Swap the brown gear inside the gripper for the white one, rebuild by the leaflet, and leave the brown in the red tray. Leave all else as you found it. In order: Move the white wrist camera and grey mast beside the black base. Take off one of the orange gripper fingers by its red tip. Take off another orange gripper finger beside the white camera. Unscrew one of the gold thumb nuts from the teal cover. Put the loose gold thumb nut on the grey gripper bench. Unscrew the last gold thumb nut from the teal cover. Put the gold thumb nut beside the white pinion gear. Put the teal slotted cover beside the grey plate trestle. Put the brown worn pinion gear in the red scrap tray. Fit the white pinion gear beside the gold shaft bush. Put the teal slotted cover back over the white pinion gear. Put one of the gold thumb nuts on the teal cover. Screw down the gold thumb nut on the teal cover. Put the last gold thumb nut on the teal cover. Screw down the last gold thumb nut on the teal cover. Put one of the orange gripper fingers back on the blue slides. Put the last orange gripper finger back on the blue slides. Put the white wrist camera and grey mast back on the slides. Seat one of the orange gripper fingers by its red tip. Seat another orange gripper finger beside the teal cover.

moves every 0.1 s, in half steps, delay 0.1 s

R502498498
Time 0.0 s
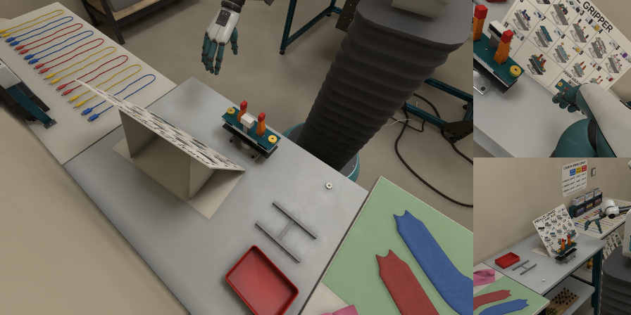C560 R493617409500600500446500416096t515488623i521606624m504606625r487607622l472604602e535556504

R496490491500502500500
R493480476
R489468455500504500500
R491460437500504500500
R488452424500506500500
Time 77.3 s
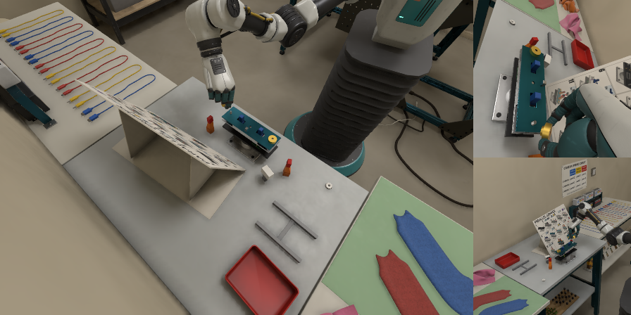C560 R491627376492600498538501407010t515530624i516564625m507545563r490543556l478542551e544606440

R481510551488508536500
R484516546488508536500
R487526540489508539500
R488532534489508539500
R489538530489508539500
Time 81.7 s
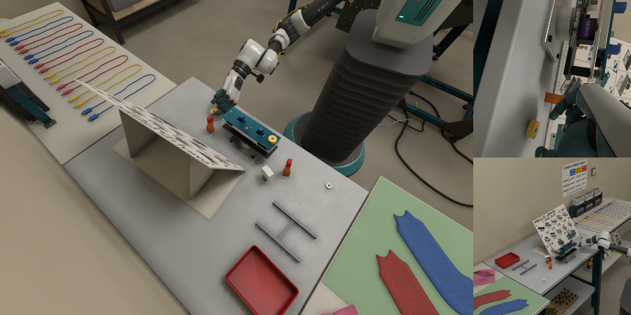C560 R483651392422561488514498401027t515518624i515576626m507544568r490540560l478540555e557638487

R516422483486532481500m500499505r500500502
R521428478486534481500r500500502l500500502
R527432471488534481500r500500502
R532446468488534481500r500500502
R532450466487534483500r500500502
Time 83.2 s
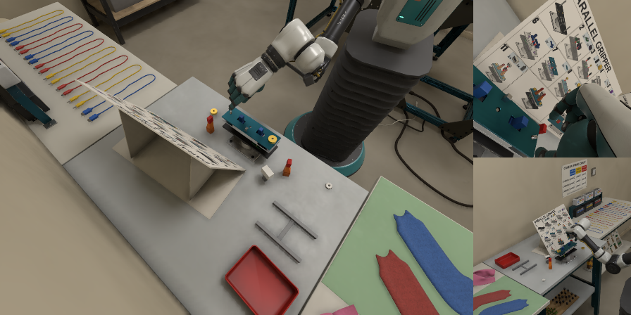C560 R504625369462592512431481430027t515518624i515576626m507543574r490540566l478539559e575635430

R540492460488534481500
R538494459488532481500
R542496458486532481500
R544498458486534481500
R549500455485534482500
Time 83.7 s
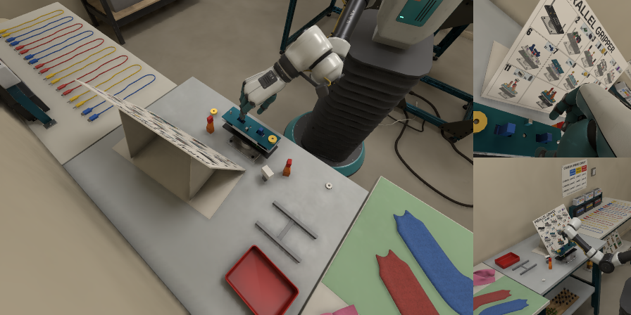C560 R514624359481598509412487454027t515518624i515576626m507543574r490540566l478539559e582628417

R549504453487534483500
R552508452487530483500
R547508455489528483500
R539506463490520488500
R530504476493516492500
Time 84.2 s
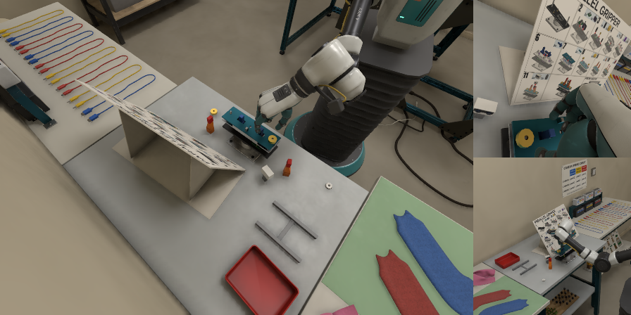C560 R526627347497600502402498479027t515518624i515576626m507543574r490540566l478539559e589621409

R519502488497508495500
hold
hold
hold
R502496500500506500500t500504500i500496500
R502498500500514500500t500505500i500494499
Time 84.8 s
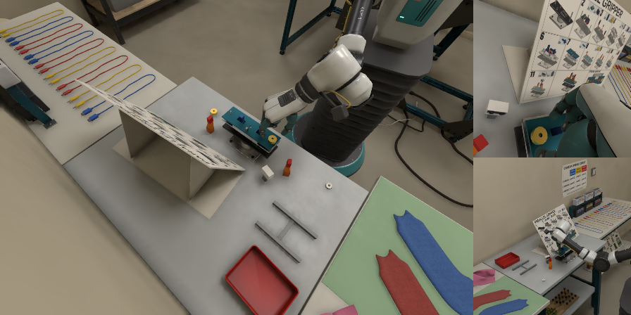C560 R529628345500600500401500484027t515518624i515576626m507543574r490540566l478539559e591619407

R504498501500522502500t500503500i500497500
R504500501500530502500t500506499i500494499
R504502501500534500500t500499500i500501500
R503504503500534500500t500507499i500493499m500500499r500500499l501500499
R503508503500528500500t500498501i500502501m500500501r500500501l501500500
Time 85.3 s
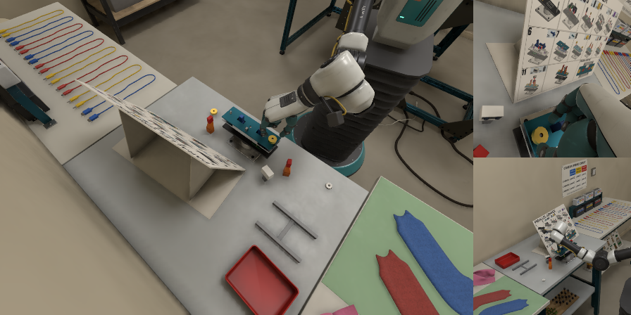C560 R529628345500600500400500503017t515524624i515569625m507543574r490540566l478539559e591616405

R502510502500520500500
R502518502500510500500r500500501l500500501
R503520503t500505500i500494500
R505516503
R504504501t500506500
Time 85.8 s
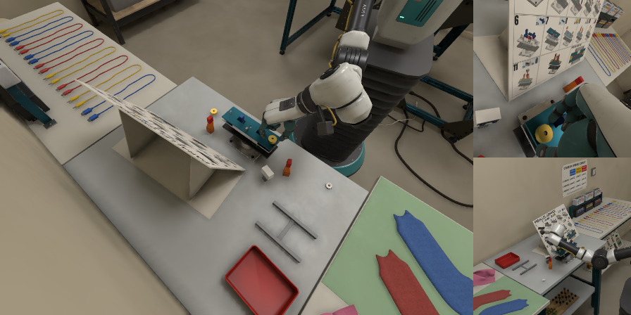C560 R529632345500600500402500518018t515523625i515570626m507543574r490540566l479539560e591615404

Rt500504499i500496499m499500499r500500499
R502496498500494500500t500509498i501490497m500500498r500500498l500500498
R502498498500456500500t501516495i502483494m500500497r500500497
R502498500498414500500t502518494i503481493m500500497r500500497l501500497
R503498503498386500500t502518494i503480493m500500497r500500497
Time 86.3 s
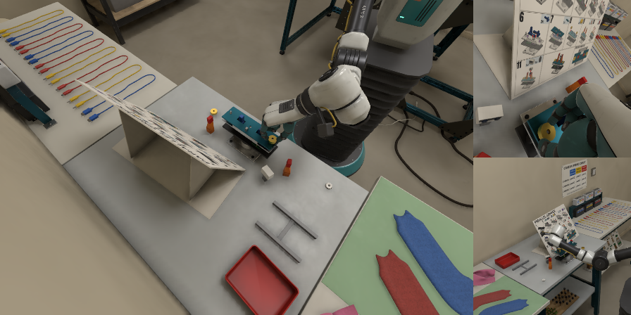C560 R529634345500600500400500509009t515530624i515564625m507543573r490540565l479539558e592617406

R502496502500378500500i503481494m500500497r500500497l501501497
R502496500500374502500m500500497r500500497
R502498500500372502500m500500497r500500497l500500498
R504498501500374500500i503482494m500500497r500500497l500500498
R504498501500374498500t502515496i503484495m500500497l500500498
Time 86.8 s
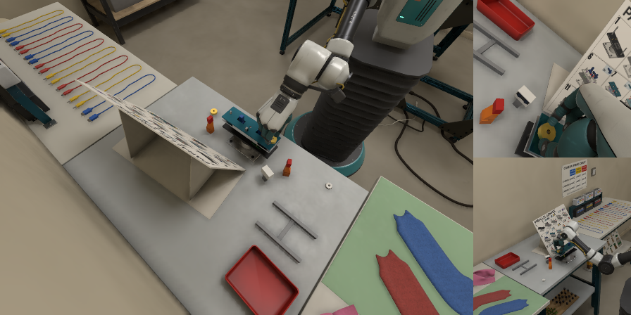C560 R528634345500600500438500421009t515530624i515563625m507544568r490540560l479540555e584628417

R504496501500374498500t501514496i502486495m500500497r500501497l500501498
R502496500498378498500t501511497i502489497r500501499
R504496501498416498500t500504499i500496499m500500501l500500501
R504496501498466498500t500499500i500501500r500499501
R504498501500534500500t500497500i500503500r500499501
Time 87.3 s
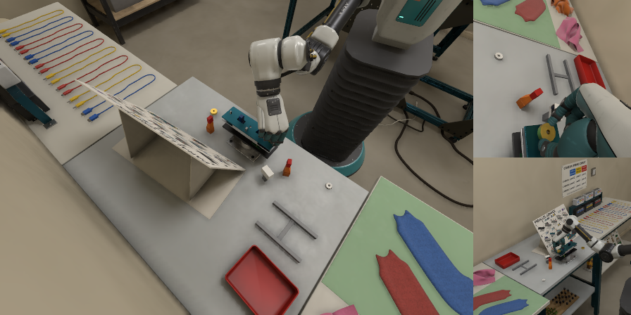C560 R528633345500600500530500404009t516529624i515564625m507544565r490541558l479541552e566618420

R502498500500588500500t500496500i500505500
R504498501500618500500
R504496501500626500500i500503500m500500502r500500502l500500501
R502496500500626502500m500500505l500499503
R502496500500628502500t500499500i500501500m500500506r499501504l500499504
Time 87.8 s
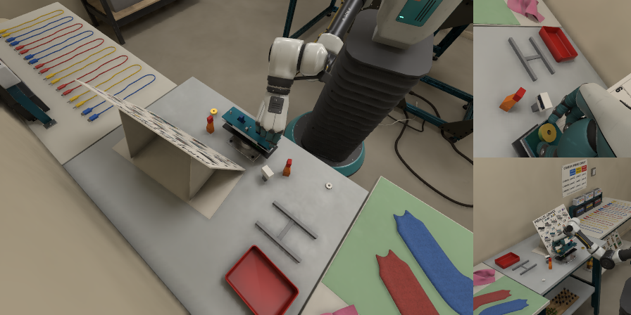C560 R529634345501600500468500405017t515525624i515569625m507544567r491540559l478540554e577627420

R502496502502630502500m500500502r500500504l501499504
R503494503502628502500t500504500i500496500m499500504r500500505l501500504
R504494501502624502500
R502494500502620502500i500495500l500500501
R502494500502586502500t500501500i500498500
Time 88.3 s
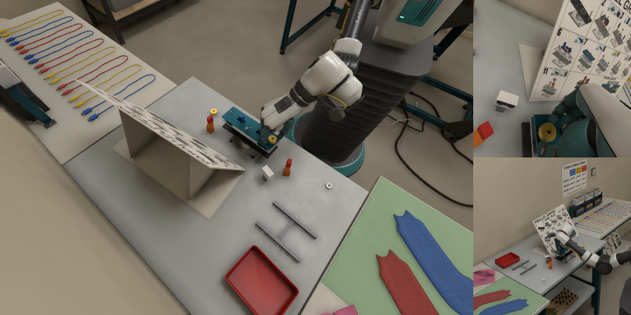C560 R529634345501600499402501480013t515527624i515568625m506543573r490540565l479539560e591623409

R502494500502538502500t500507498i501492498m500500499r500500499l500500499
R502496502502474500500t501515496i502486496m500500497r500500497l500500497
R502496502500422500500t501517495i502483495l501500497
R502496502500388500500i502484495m500500497r500500497
R502494500500376502500t501518494i502483494m500500497r500500497l501501497
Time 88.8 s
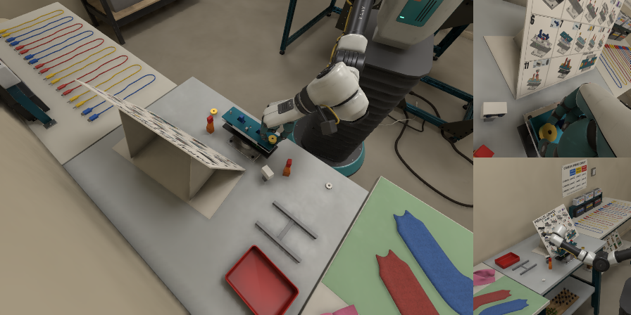C560 R529634345501600500400501496009t516529624i516564625m506543572r490540563l479539557e592620407

R502494500500374502500m500500497
R502494502498372500500i503483494m500500497r500500497
R502494502498374500500m500500497r500500497l500500498
R502494500498372500500
R504494501498374500500m500500497r499501498l500500498
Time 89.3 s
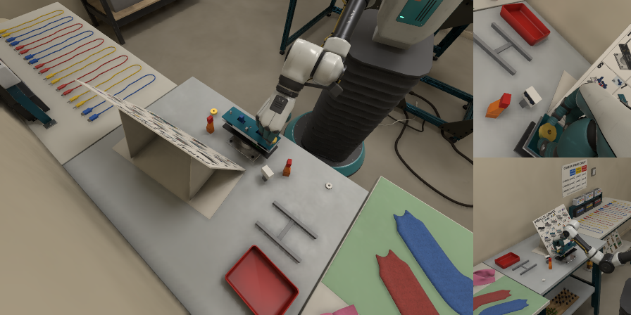C560 R529634345500600501452501412008t517530624i515564625m506543567r491540559l479540554e580628418

R504494501500374498500t499516495i503484495
R502494500498406498500t499507498i501493498m500500499r500501500
Rt500499500i500501500m500500502r501499501l500500501
R504496501498522500500t500498500i499503500m500500502
R503496503500578500500t500497500i500504500
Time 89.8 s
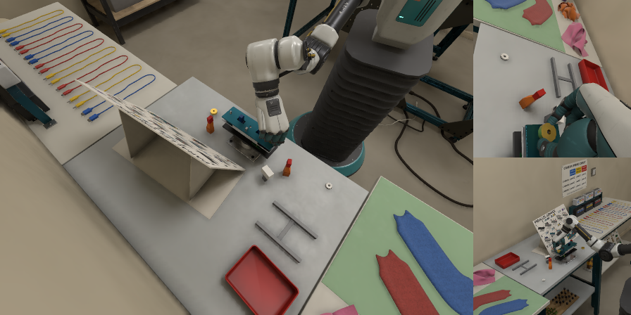C560 R529634345500600500532500405010t517529624i515564625m506543565r491541558l479540552e566618420

R506498501500612500500
R504496501500626500500
R504496501500628500500t500499500m500500501r499500501l500500501
R502496500500628500500t499498500i500501500m500500504r499500503l500500503
R502496500502626502500i500502500m500500506
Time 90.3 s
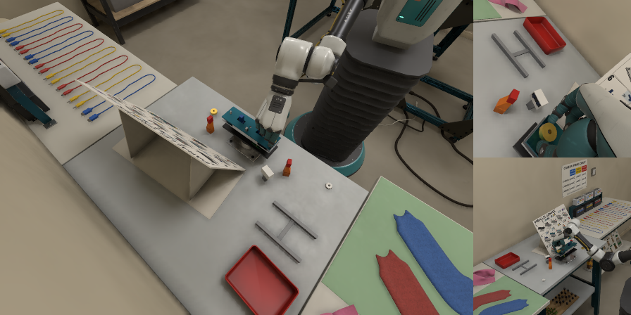C560 R529634345501600500452500412015t517526624i515568625m506543567r491540559l479540553e580628419

R502496500502626502500t498501501i499500501m500500507r500501506l500499505
R504496499502626502500t499504501i500497501
R502494498502622502500i500496500
R502494500502592502500t500502499
R502494502502548502500t500508498i501491498m500500499r500500499l501500499
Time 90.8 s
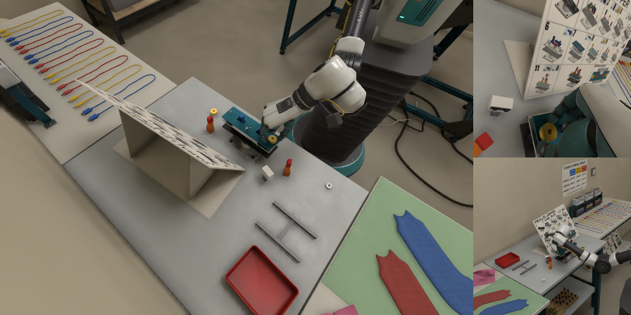C560 R529634345501600499400501496013t515527625i515567626m506543574r490540565l478539559e592620407

R502496502502488500500t501515496i502485496m500500497r500500497l501500497
R502494500500432500500t502520494i503480494
R502496500500394500500m500500497r500500497
R504496501500378500500t501520494m500500497r500500497l501501498
R504496501500374500500m500500497l501501498
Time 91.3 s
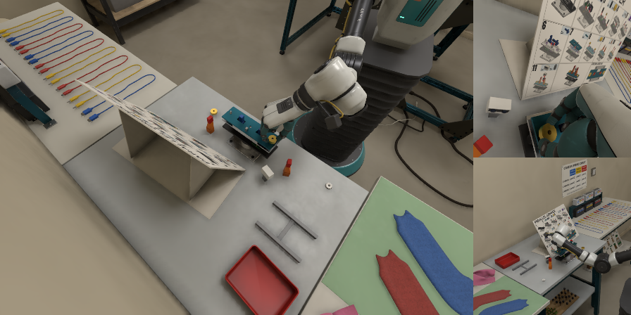C560 R529634345501600500402500480009t515530624i516564625m506543571r490540563l479539557e591623409

R502496500500374500500t502519494m500500497r500500497l500501498
R502496500500374500500t502517495i501484495m500500497l500500498
R502496500498372500500t502514496i501487496m500500497r499500497l500500498
R502496500498374500500t501511497i501491497m500500497l500500498
R502496502498374498500t500508498i501493498m500500497r500501498l500501498
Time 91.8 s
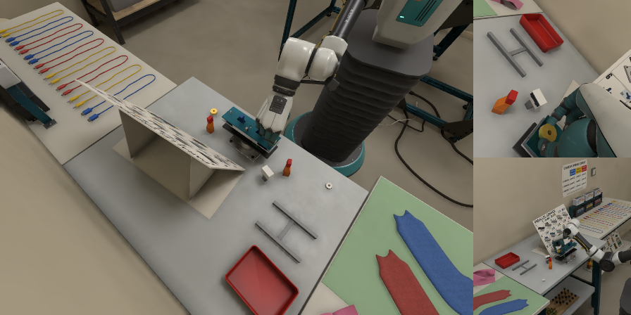C560 R529634345500600501468501405009t516530624i515564625m506543567r490540559l479540553e577627419

R502496500498398498500t499506499i501495499m500501498
R502494500498442498500t499508498i501494498r500502500l500501500
Rt499512496i501490497r499502500l500501500
Rt499511497i501492498r499502499
Rt499514496i501490497
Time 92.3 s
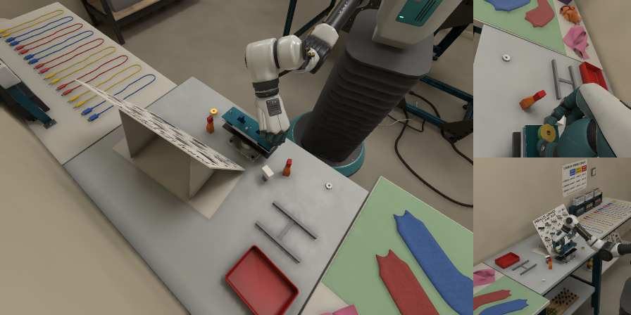C560 R529633344500600500534500406010t517529625i516564625m506544564r490542557l478541552e566617420

Rt500512497
R502496500500502500500t500504499i501496499r500499500
R502498500500510500500t500499500i500501500r500499501
R502498500502548500500t500496500i500503500
R502498500502592500500t500496500i500505500
R504498501500618500500
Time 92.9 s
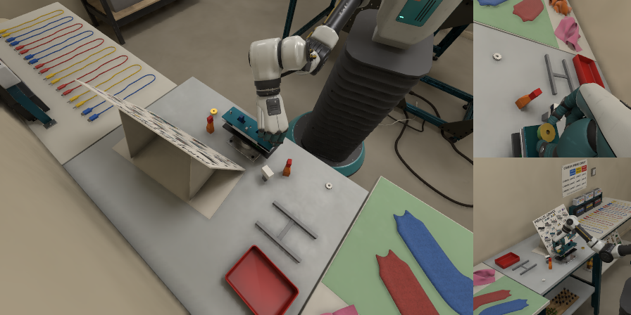C560 R528634344500600500516500401014t517526624i515566625m507544564r490542557l478542552e567619421

R504496501500626500500t500498500m500499503r500500502l500499502
R504496501500626500500t499499500m500500506r500500504l500498504
R504496501502628500500i500501500m500499507r500499503l500499504
R504498501502628502500m500500506r500500502l501499504
R504498501502628502500t499505500i500496500m500500505r500498506l501499505
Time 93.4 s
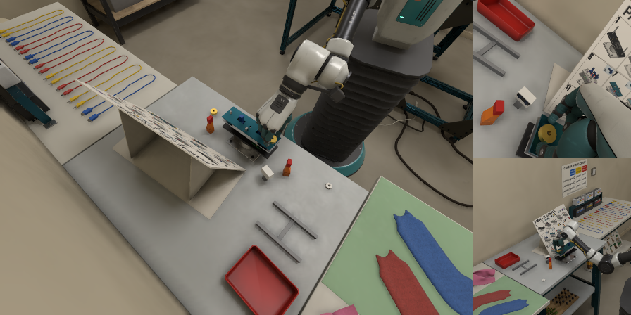C560 R528633344501600499423501436018t516524624i515570625m507543570r490541561l478540555e585628416

R504496501502626502500i499496500r500499505
R503494503502618502500t499505500
R503494503502580502500t500501500i500499500
R502496502502530500500t500506499i501495499m500500499r500500499l500500499
R502496502502464500500t501511497i502489497m500500497r500500497l501500497
